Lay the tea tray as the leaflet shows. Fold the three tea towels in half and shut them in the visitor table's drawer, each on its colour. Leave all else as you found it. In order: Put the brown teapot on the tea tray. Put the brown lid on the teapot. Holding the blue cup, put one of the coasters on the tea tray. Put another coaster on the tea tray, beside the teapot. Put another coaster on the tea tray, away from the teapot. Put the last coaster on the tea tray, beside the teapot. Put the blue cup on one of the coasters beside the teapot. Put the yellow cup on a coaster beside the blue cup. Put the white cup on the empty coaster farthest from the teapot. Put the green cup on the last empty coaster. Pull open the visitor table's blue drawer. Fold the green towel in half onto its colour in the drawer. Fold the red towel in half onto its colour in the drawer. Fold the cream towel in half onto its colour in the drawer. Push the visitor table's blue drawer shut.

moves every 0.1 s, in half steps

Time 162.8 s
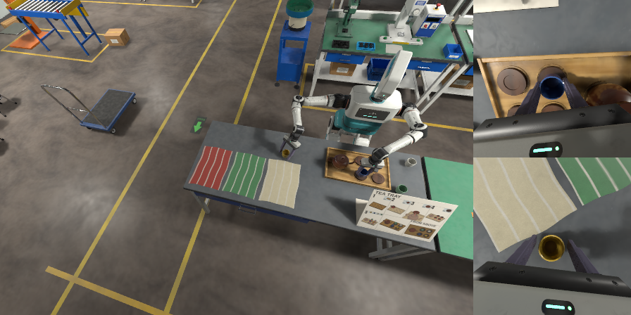C558 R565865472471593478440500580070e595808559 L698858422500600501402500518056e764785457

hold
hold
hold
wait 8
R498494499 L501494498
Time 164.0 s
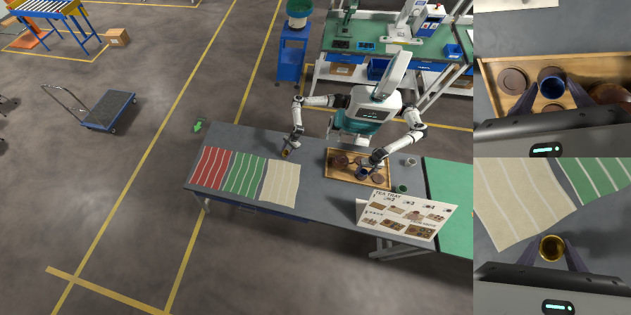C558 R565864472471593478440500580057e595808559 L698858422500600501402500518076e764785457

R498484499 L501486498
R500472500 L500472500
R503462499 L500462500
R507454499 L500458500
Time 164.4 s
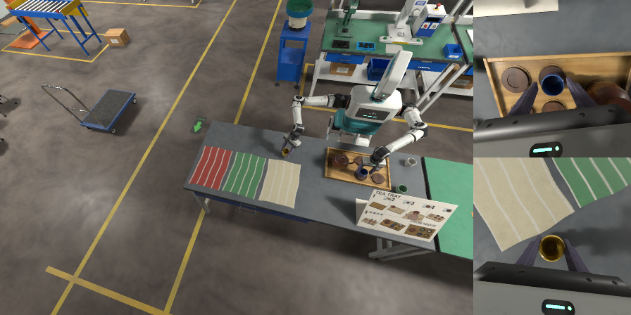C558 R565859472471593478440500580057e596807559 L698852421500600501402500518076e764783458

R512450496500498500500 L504458501
R525448491500496500500 L516462504500496500500
R538448485500494500500 L532468506500494500504
R548446478500490500500 L554476511500492500500
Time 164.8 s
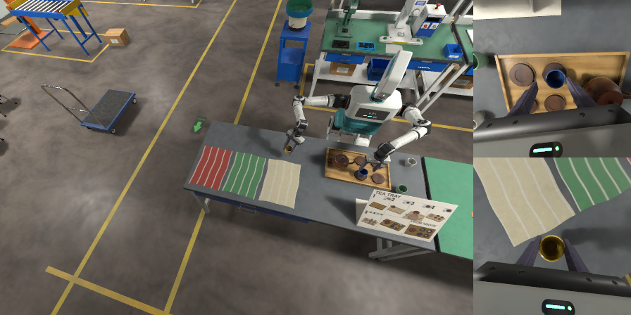C558 R570848470472593477438500578057e596805556 L702844422500600501401500516076e767778459

R553446476500488500500 L572484514500488500503
R559446476500488500500 L584492516501486498500e588470501
R562448475500488500500 L590496517503486499500e588474505
R567454473500488500500 L588498516502486501500
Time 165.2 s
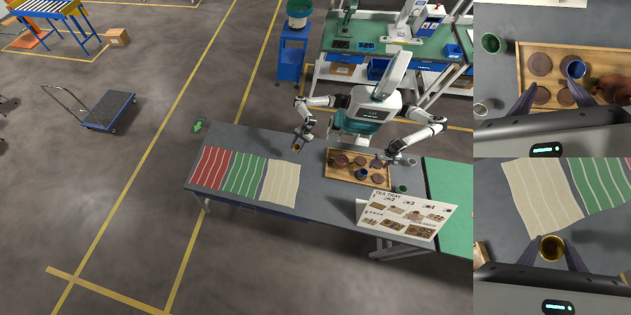C558 R583836464474593475431500572057e597801550 L719841426500600500400500506079e787772459

R572464471500484500500 L588500516503484499500
R576476470500482500500e509478467 L588498516501484498500
R581490470501480498500e509480473 L591496515501486498503
R582498468501480498500 L590494517503486499500
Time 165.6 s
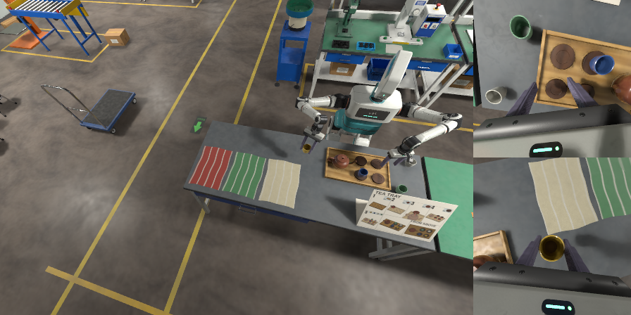C558 R600830458477593472422500562057e598797543 L739841429500600500400500494079e807770463

R580500467500480500500 L587494520503486499500
R583502471500478500500 L587498524501486498500e579504534
R587500472500478500500 L591504526501486498500e579508538
R587500470500478500500 L591506526501488498500e579518540
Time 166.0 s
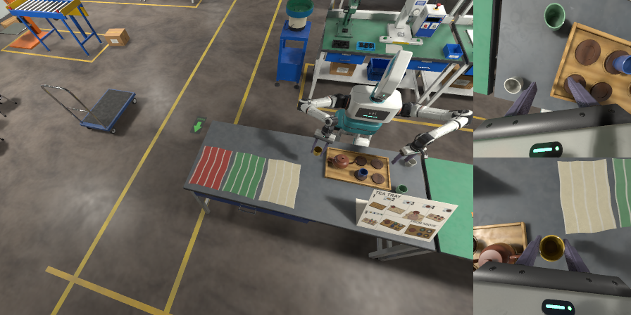C558 R618830451482593469413499549057e601794535 L759841434500600501401500484082e826771470

R589500467501478498500 L589506525501488498500e576526541
R584498467499478497500 L587504524501488498500e574532542
R583496471498478499500 L589504525503488499505e570536545
R584498473500478500500 L581510524503488499500
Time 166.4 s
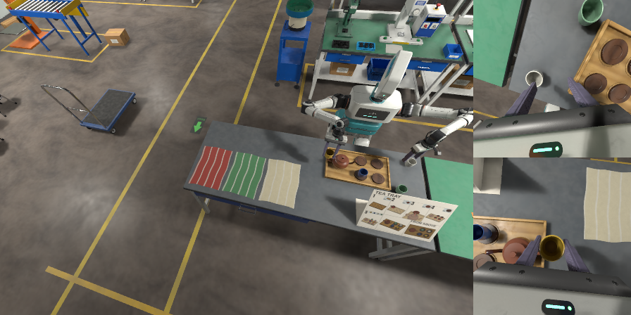C558 R637830444488593466406500533057e606792525 L779842440499600501403500474082e843779480

R586498474500478500500 L570516519501490498500
R584498473500478500500 L549524511501494498500e536550519
R582498472500478500500 L530530506501496498497
R579500469499480497500 L514534501
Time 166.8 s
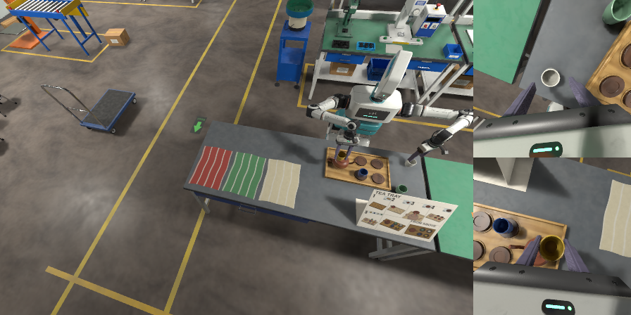C558 R656830438493593465401499517057e613790514 L790847443499600501405500469087e852789486

R577500468499480497500 L504532500
R579498469500478500500 L499522502
R582500472500480500500 L500512500
R581502474498482499500 L500506500
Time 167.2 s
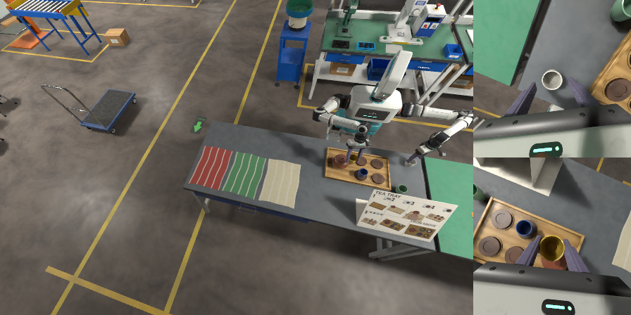C558 R674830431499594465400500502057e623789504 L791852443500600501405501469084e852791485

R577504475498484499500
R571508474498486499500
R569510474498488499500
R572510471500490500500e553494470
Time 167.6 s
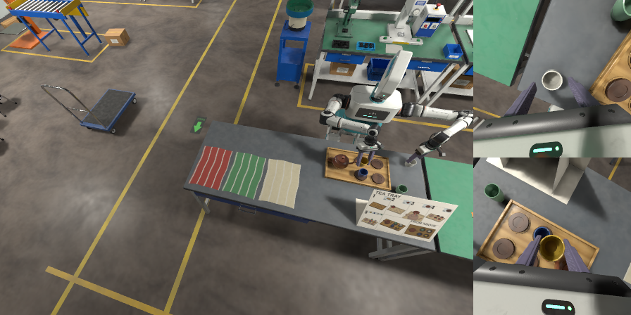C558 R690831426503593464400500491057e633789496 L791852443500600501405501469084e852791485

R574510471500488500500
R575508474498488499500
R574508476498488499500
R573506473498488499500
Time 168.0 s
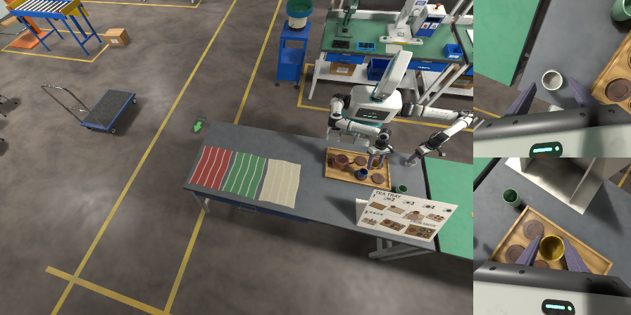C558 R706833420506593465402500482057e647788490 L791852443500600501405501469084e852791485

R570508470498490499500
R562514473500492500500
R556520479500492500500
R543530485498494499500
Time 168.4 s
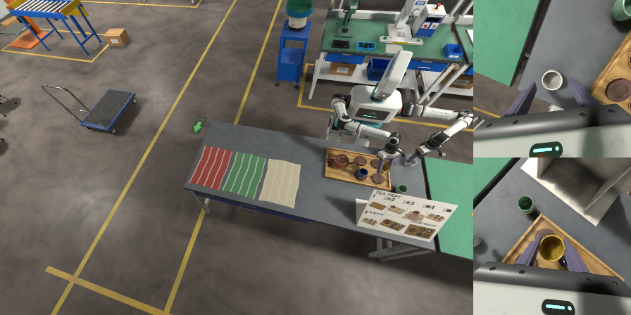C558 R721837414509594466403500475057e661790485 L791852443500600501405501469084e852791485

R530540488
R521544491
R513542494
R506538496
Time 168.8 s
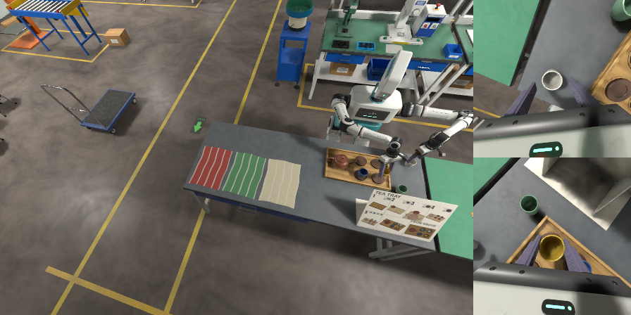C558 R726846412509593465404500474057e664794484 L791852443500600501405500469084e852791485

R502536501
R502534501
R500530500
R500520500
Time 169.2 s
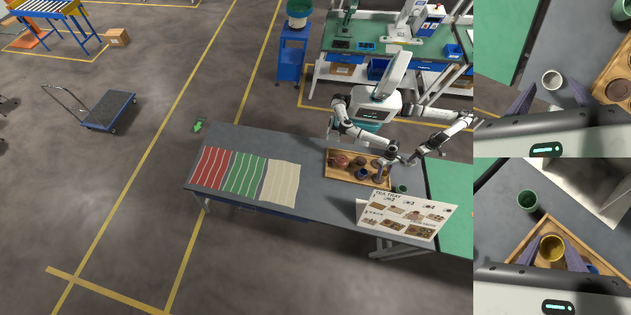C558 R726854412509593465404500474057e663798483 L791852443500600501405500469084e852791485

R498512499
hold
R499502502
hold
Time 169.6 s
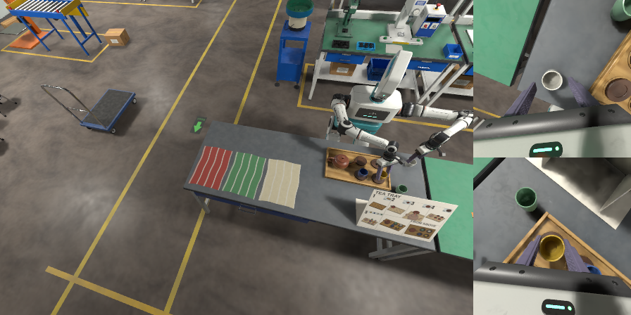C558 R726855412510593465404500474057e663799483 L791852443500600501405500469084e852791485

R500500500
hold
hold
L500504500
R498500499 L500510500500500500503
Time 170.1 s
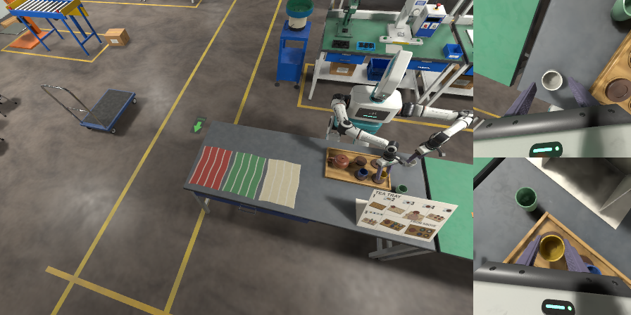C558 R726855412509593465404500474057e663799483 L791853443500600501405500469084e852791485

R499502497 L499516497
R500504496 L499522497
R500504496 L501528498
R499504497 L501530498500500500493
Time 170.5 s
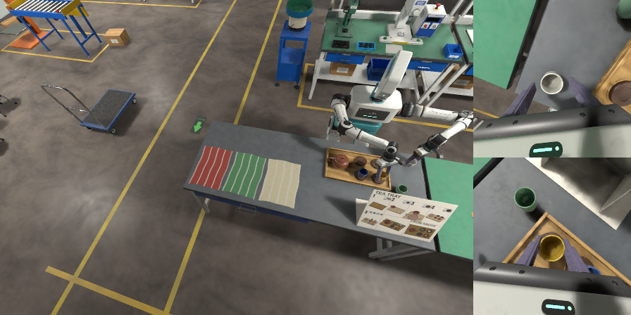C558 R726856411510593465404500474057e663799483 L791858443500600502405501469087e852793485

R499504497 L501528498
L502526501e504518500
R498502499 L502520501e504518500
L501512498e503512499
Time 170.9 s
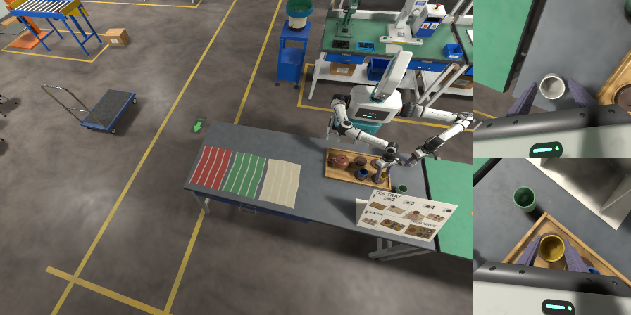C558 R726857410509593465404500474057e663800483 L791863443500600502405501469079e853796485

hold
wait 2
R500500500
R501504503
R501506503
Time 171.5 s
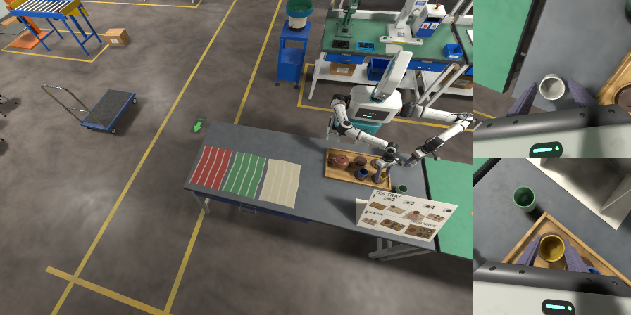C558 R726857411510593465404500474057e663800483 L791864442500600501405501469079e853796484

R499504502
R500504500
hold
R500504500
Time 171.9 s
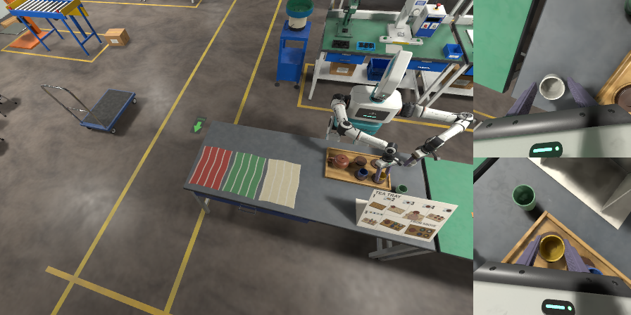C558 R726858411509593465404500474057e663801483 L791864442500600501405501469079e853796484

R500504500
R500506500
R500506500
R500508500
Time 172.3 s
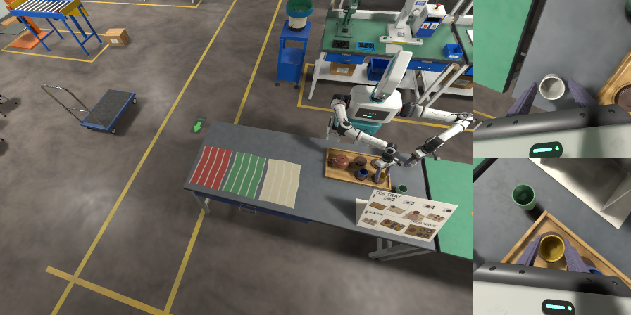C558 R726859411509593465404500474057e663801483 L791863442500600501405501469079e853796484

R500500500
hold
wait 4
R500500500500500500521 L500500500500500500460
hold
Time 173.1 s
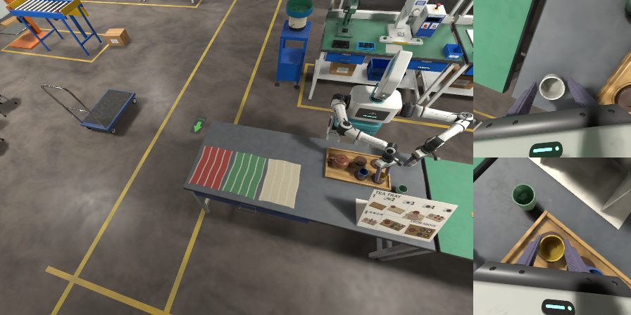C558 R726859411509593465404500474057e663801483 L791863442500600501405501469079e853796484

hold
hold
hold
hold
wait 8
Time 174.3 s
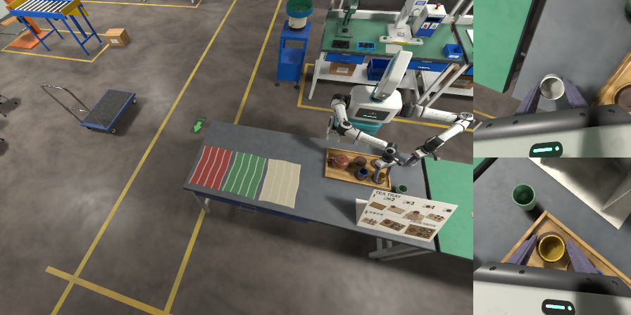C558 R726859411509593465404500474078e663801483 L791863442500600501405501469057e853796484

R501494503
R501486503
R499474504
R498466506 L498498499
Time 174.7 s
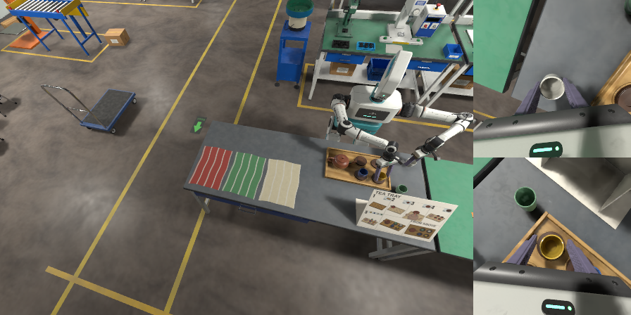C558 R726854412509593465404500474078e663799483 L791863442500600501405501469057e853796484

R497458507
R498450510500498500503 L500496500
R496442516 L502490501
R491438522500500500510 L501482503
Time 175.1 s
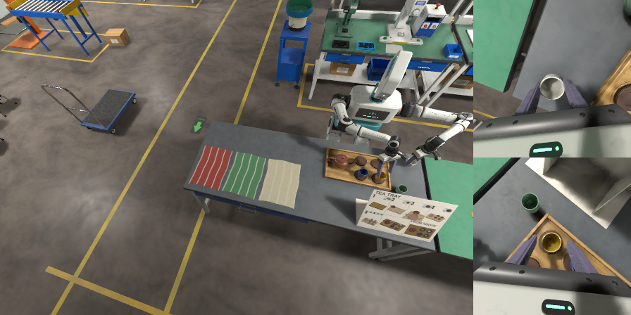C558 R725843415510593465404500473078e662793484 L791862442500600501405501469057e853796484

R482436529 L500476500
R471438536502504501504 L501470498
R458452541504508500500 L501468498
R445466545507512499500 L499468497
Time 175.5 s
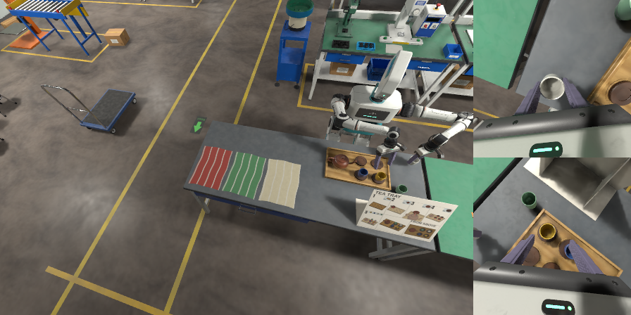C558 R717831423509594466403501477091e655787488 L791855442500600501405500469057e853795485

R432482546509516499500 L496466499
R422494549511520500500 L493468501
R416500548512522498500 L486474503500504500500
R414502548512522498503 L473480502500506500500
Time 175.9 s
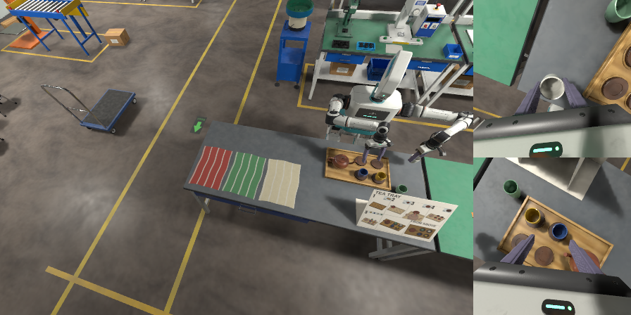C558 R700829434505596471400503492091e640785494 L789849442500600501404500471057e851792484

R414502548512522498500 L461490501500506500500
R416500548512522498500 L450496502500508500500e469468475
R419500547513522499500 L446496500500510500500e465468473
R421500548513522499500 L446494500500510500500e464472473
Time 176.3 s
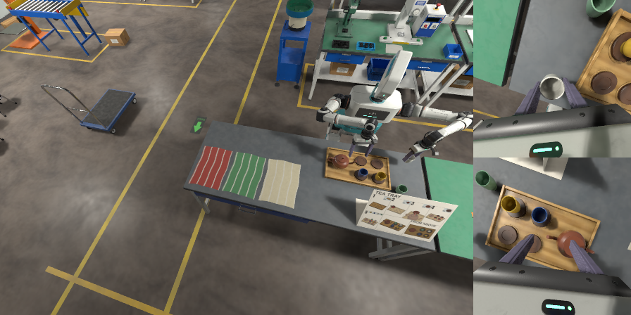C558 R682829444502598479401505510094e627786502 L778848443501600501403501477057e845786478

R421502546511522500500 L444496501501508503500e461476474
R419502545511522500503 L441496502499508502500e459476473
R421502548512522498500 L440496504500510500500e457476474
R421504548512522498500e457492558 L441494502500510500500
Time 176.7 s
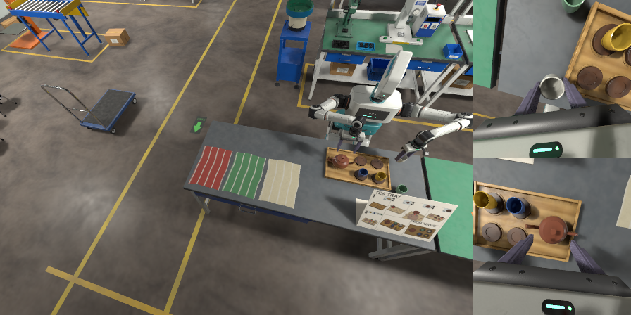C558 R664829455501599486404505527097e616788512 L765847443501600502401501484057e835780472

R418504549513522499500e460490562 L443494503499510502500
R417502551511522500500 L443496503499510502500
R417504551511522500500e466504558 L443498503500510500500
R418502549512522498503e472496560 L441498502500508500500
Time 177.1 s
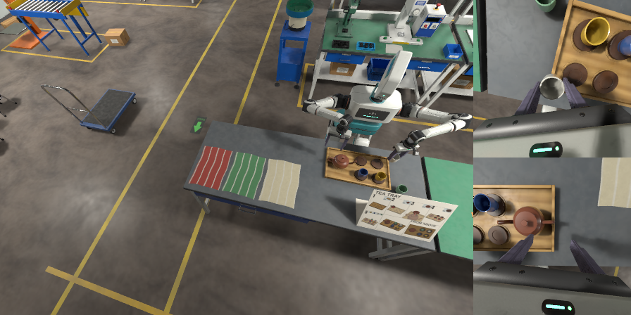C558 R646830466500600494410503543097e607788526 L752846444501600502400501491057e824776466

R425500541512520498500e478500549 L445496504499508502500
R433500533509518499500e484500539 L449498503499510502500
R451500526506514500500e490496530 L452502500499508502500
R467500517504508501500e494496519 L454504501500506500500
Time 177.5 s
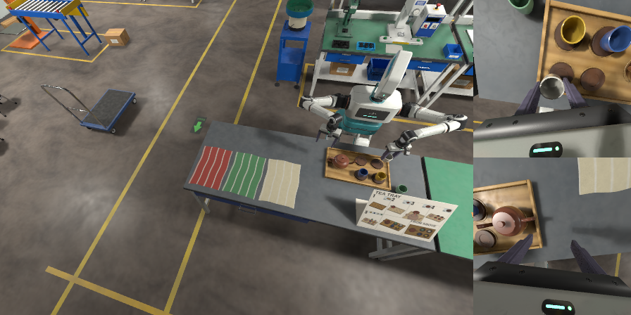C558 R633830473501600500416501554100e603788536 L740846444501600501400501498057e814774463

R484500509 L461510501
R495500502502502501500 L467516502
L478520500
L489524500
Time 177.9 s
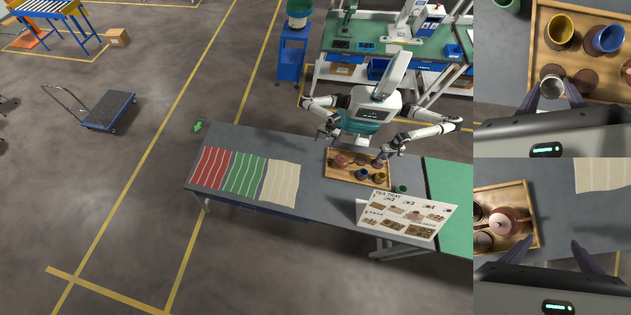C558 R632830474500600501416500555100e603787537 L734850444501600501400501498057e807774460

L497524501
L501522503
L502518501
L501512498
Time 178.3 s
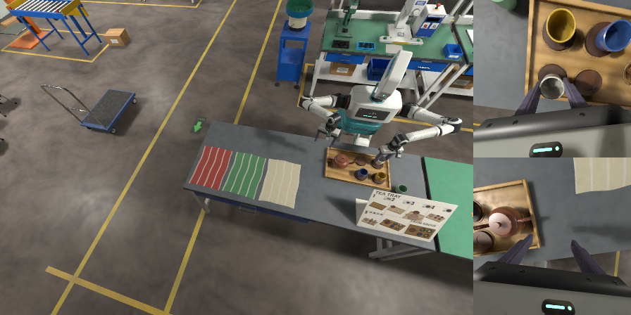C558 R632830474500600501416500555100e603787537 L734854445501600501400501498057e807776459

L500506500
hold
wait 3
L498500499
L499502497
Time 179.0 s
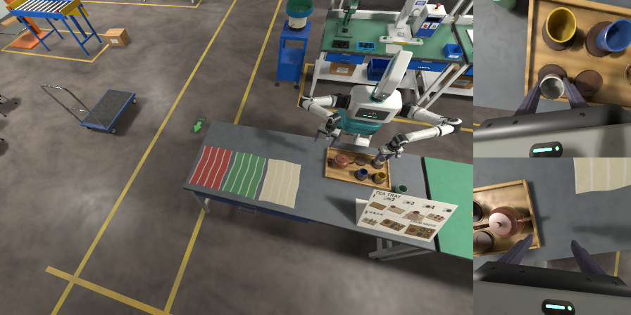C558 R632830474500600501416500555100e603787537 L734855445501600501400501498057e806776459

L499504497
L497504497
L497504497
L499504497
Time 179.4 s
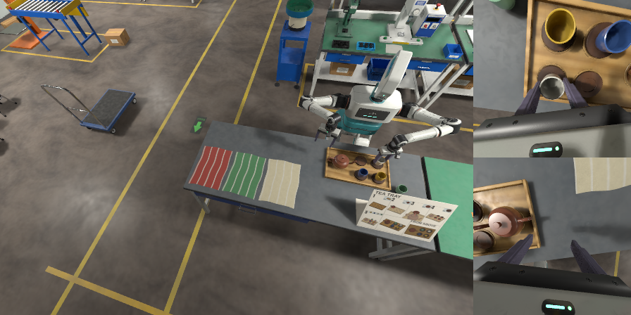C558 R632830474500600501416500555100e603787537 L733856444501600501400501498057e806777458

hold
hold
hold
L500502500
L501502498
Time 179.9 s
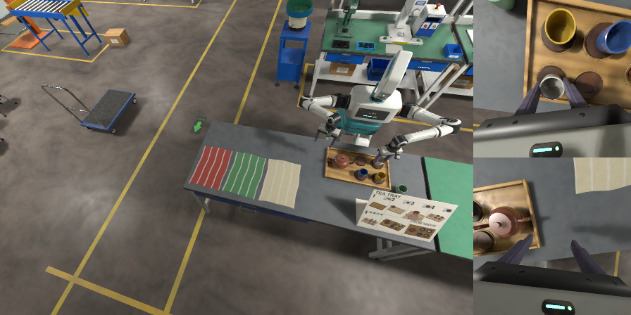C558 R632830474500600501416500555100e603787537 L733856444501600501400501498057e806777458

L499504497
L499504497
L500504500
L500504500
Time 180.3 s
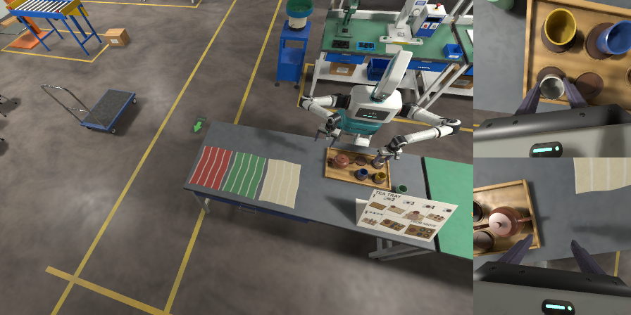C558 R632830474500600501416500555100e603787537 L733857443501600501400501498057e806778458

L500504500
L500508500
L500500500
hold
hold
